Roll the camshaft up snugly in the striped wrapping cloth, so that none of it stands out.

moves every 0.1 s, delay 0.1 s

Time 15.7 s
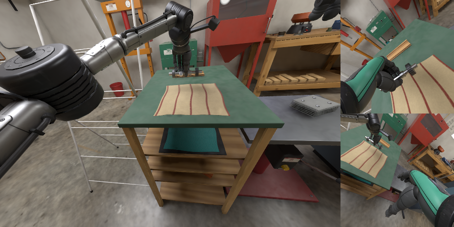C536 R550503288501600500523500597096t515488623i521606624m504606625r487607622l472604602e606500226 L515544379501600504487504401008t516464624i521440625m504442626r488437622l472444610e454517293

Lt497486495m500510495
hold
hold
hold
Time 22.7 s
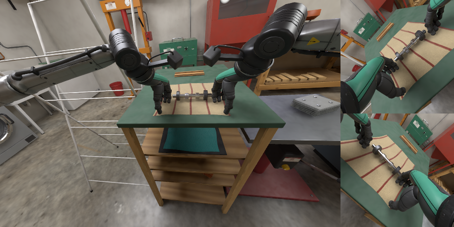C536 R536558330500600499490500599058t515511624i521583625m504583625r488584622l472586609e601522248 L489557337500600500466500406058t515490624i521416625m504416625r488416622l473415609e401523282

R500502500 L500503500t501500500
R500503500t500504500i500497500m500498501r500497500l500498500 L500504500t501496500i500503500m500502500r500503500l500504500
Rt500509500i500492500m500492501r500492500l500492500 Lt500490500i500509500m500508500r500508500l500510500
Rt500513500i500488500m500488500r500488500l500489500 L500504500500501500500t500487500i500512500m500512500r500512500l500513500
R500504500t500512500i500488500m500488500r500488500l500490500 Li500512500m500512500r500512500l500513500
R500504500500500499500t500510500i500488500m500488500r500488500l500490500 Lt501489500i500512500m500511500r500512500l500513500
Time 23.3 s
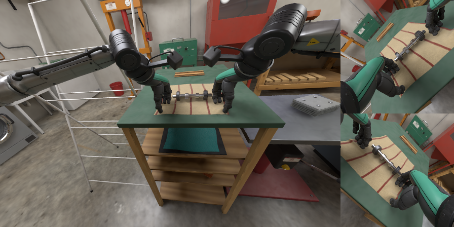C536 R536558330500600500490500599041t515519624i521574626m504576625r488575622l472577610e601522248 L489557337500600500466500406043t514483624i521424625m504425625r488425622l473426609e401523282

Rt500510500i500489500m500488500r500489500l500489500 Lt501490500i500512500m500511500r500511500l500505500
Rt500510500i500494500m500495500r500495500l500491500 Lt501490500i500508500m500504500r500505500l500505500
R501504501500500500500t500505500i500494500m500495500r500496500 L500505500501500500500t500491500i500507499m500505500r500504500
R501504501501500500500t501506500m500497500 Lt500496500
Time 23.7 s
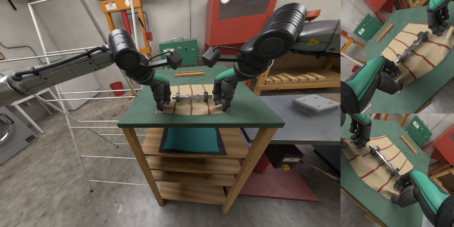C536 R536558330500600500489500599022t514527625i521565626m504564625r488564622l472565610e601522248 L489557337500600500465500406023t515473624i521435626m504436625r488436622l473435609e401524282

Rt501505499i500495499m500498500r500494500l500495500 Li500501500m500501500r500502500
Rt501514496i499492497m500496498r500493500l500493500 Lt501493498i499504499m500501499r500505500l500505500
Rt502520494i499489497m500495498l500493500 Lt502485496i499508498m500503499
R500504502501500500500t500502500i500502500m500500501r500503500l500503500 L500505502501500500500t502480493i499511496m500505498
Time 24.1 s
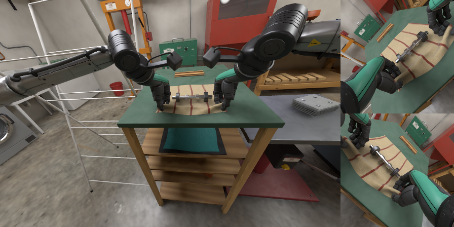C536 R536558330500600501489499599009t515535623i521557624m504561624r488557622l472559610e602522248 L489557337500600501465501406015t515469624i521439625m504438625r488440622l472438609e401524282

R500502501t500494503 Lt502485495i500508498
Rt499491503i501509502m500504502 Li500505499m500503500r500502500l500501500
Rt499491502 Lt501495498i500504499m500501500
Rt499491502i500501501m500503501 Lt501496499m500501501r500502500l500502500
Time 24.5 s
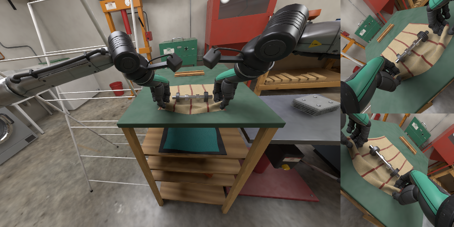C536 R536558330500600502489498599009t515537624i521561625m504560625r487561622l472564610e602522247 L489558337501600502465502406000t516458621i521445624m504443623r488443622l473441609e401524281

R501503500500500500500t500501501i500496500m500495500r500494500l500494500 Lt501492498i500506499m500502500r500502500l500502500
Ri500495500 Lt501491497
Rt500504501i500494500m500494500r500494500l501493499 Lt501490496i500507498m500502499r500502500l500502500
Rt500505500i500495500m500494500r500494499l501493499 L500503500500500501500t501489496i499508498m500502500r500502500l500502500
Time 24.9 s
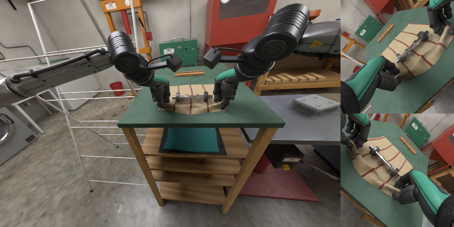C536 R536558330500600502489498599006t515536625i521558626m504557626r487557622l472559610e602522247 L489558337501600503465503406000t516457622i521445624m504444623r488445622l473443609e401524282

Rt500506500i500494500m500495500r500494500l500494500 Li499508497r500502500l500502500
Rt500508499i500494499m500494499r500494500 Lm500502500
Rt500508499i500494499m500494499r500495500l500495500 Lt501488496i499509497m500502500r500502500l500502500
Rt500508499i500494499
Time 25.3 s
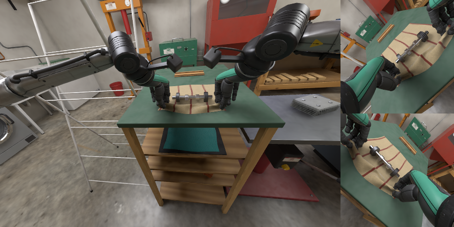C536 R536558330500600502489498599000t515539626i521553626m504552626r487550622l472552610e602522247 L489558337500600503465503406000t516457622i521445624m504446624r488447622l473445609e401524282

Rt500503499 Lt502488495i500510497m501502499
Rt500512496i499494498m500497498r500499500 Lt502487495m501503499r500501500l500501500
R500505501t501520493i498490496m501494497 Li500511497r500501500l500501500
Rt502527490i498487495m501493497 Li499511496
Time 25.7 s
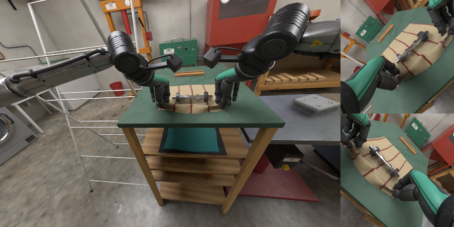C536 R536558330500600502489498599000t515539626i522552626m504550626r487547622l472549609e602522247 L489558337500600503465503406000t516457622i521445625m505447624r488449622l473447609e401524282

Rm501493497 Lt501486494m500503499r500501500l500501500
Lt501485494i499511496r500501500l500501500
Rm500493496
Ll500501500
R501501501 L500501500499500500500r500501500
R501495501 L500495499m500503499
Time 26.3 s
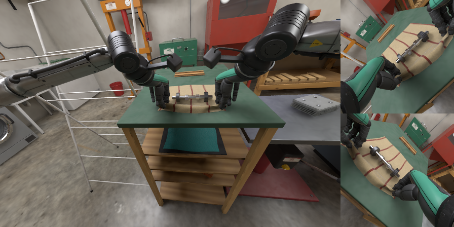C536 R536558330500600502489498599000t515540626i522552626m504550626r487547622l472549609e602522247 L489557337500600503466503406000t516458623i522446626m505447624r488450622l473448609e401524282

R501489501501500501500 L500488499500500499500
R500483500 L500482499
R500484500 L500485499l500501500e501492499
L500493500
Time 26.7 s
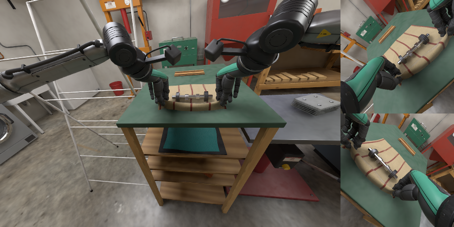C536 R536554330499600503489497599000t515540626i522552626m504550626r487547622l472549609e602520246 L489553336501600503466503406000t516458623i522446626m504448624r488451622l473449609e400522280

hold
L500500500
hold
hold
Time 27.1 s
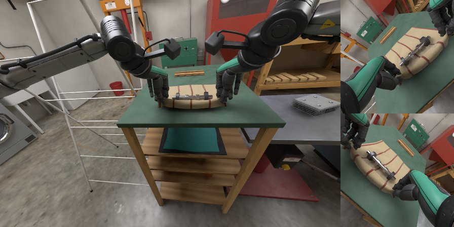C536 R536552330499600503489497599000t515541626i522552626m504550626r487547622l472549609e601520247 L489552336501600503466503406000t516458623i522446626m504448624r488451622l473450609e401521280

hold
hold
hold
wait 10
R501495506501500500500 L501495506501500500500
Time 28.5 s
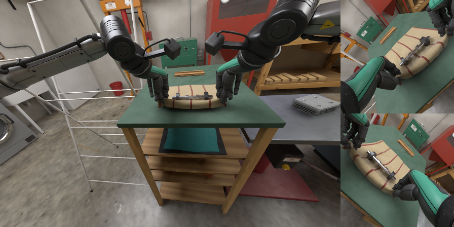C536 R536552330499600503489497599000t515541626i522552626m504550626r487547622l472549609e601520247 L489552336501600503466503406000t516458623i522446626m504448624r488451622l473450609e401521281

R502490513502500500500 L502490513502500499500
R503486520503500500500 L502486521503500499500
R503486524503500500500 L502487525503500499500
R504490529504500500500 L503491530503500499500
